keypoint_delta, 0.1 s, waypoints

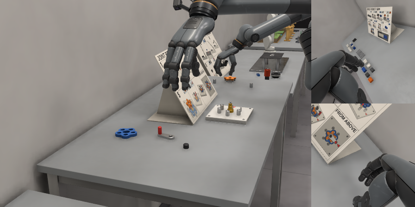R 329 470 1920, -1 100 -1, -100 -1 3, 33, tips 17 22 123, 26 71 125, 6 72 125, -13 40 67. L 57 219 870, 0 100 0, 53 0 85, 96, tips 17 13 122, 29 -106 123, 6 -107 125, -18 -107 121. Camera 1373, -1 31 95, 100 3 0

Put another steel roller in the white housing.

R495509569494500493506500513t500501500i500500500m500500500r500500498 L500500501501500499500500500
